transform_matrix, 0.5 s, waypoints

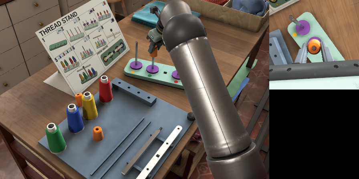R 575 -467 141, 36 -10 -93, -26 -97 1, 31. Base. Camera 103 335 762, 42 -60 -68, -81 -59 1
matrix: 0.898 -0.260 0.356 0.575 -0.240 -0.966 -0.101 -0.467 0.370 0.006 -0.929 0.141; gripper: 0.031
base: 0.000 0.000 0.000

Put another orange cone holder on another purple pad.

matrix: 0.898 -0.260 0.356 0.574 -0.240 -0.966 -0.102 -0.466 0.370 0.006 -0.929 0.072; gripper: 0.000
